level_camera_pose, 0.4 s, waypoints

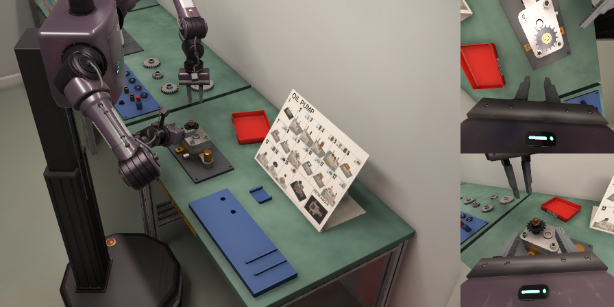R -175 1131 1520, 47 40 79, 86 0 -51, 75. L -133 1096 1660, 0 100 -1, -100 0 -1, 29. Base. Camera 1256, 0 63 77, 100 0 0
R456783630547540579586500449075 L467774665500600499400500499029 B500500500

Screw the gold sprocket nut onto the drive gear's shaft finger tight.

R458779609542558570585500448075 L470773683500600500425500434029
